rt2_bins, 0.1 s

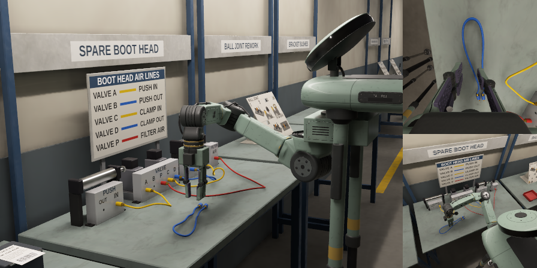R 517 304 111, 0 0 -100, 100 6 0, 32. Base. Camera -225 1637 576, 46 -87 -18, -88 -47 -2

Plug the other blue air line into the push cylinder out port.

0 131 121 127 127 129 93 187 128 128 128
